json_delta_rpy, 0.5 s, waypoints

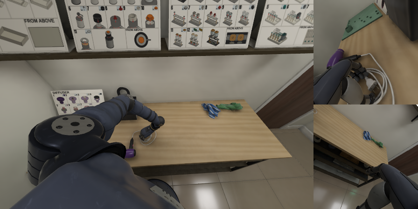R 313 -482 282, 0 0 -100, 87 50 0, 96, tips 15 -12 123, 21 106 124, 4 106 125, -13 107 122, -28 104 102. L 372 355 16, 3 6 -100, 83 -55 -1, 46, tips 15 -16 124, 21 -77 126, 4 -77 125, -13 -78 121, -27 -80 109. Base. Head 37 49. Camera 112 46 846, 53 40 -75, 61 -80 0

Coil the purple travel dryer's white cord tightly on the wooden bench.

{"right": {"position": {"x": 0.3, "y": 0.5, "z": 0.1}, "thumb": {"thumb_x": 0.0, "thumb_y": 0.1, "thumb_z": 0.0}}, "left": {"position": {"x": -0.8, "y": 3.7, "z": -1.1}, "rotation": {"roll": 0.2, "pitch": -0.2, "yaw": -17.5}, "grip": 0.49, "thumb": {"thumb_x": -0.1, "thumb_y": 0.4, "thumb_z": 0.0}, "index": {"index_x": -0.1, "index_y": 2.0, "index_z": -1.0}, "middle": {"middle_x": 0.0, "middle_y": -2.8, "middle_z": 0.7}, "ring": {"ring_x": -0.1, "ring_y": -0.1, "ring_z": 0.0}, "little": {"little_x": 0.1, "little_y": -0.2, "little_z": 0.0}}}
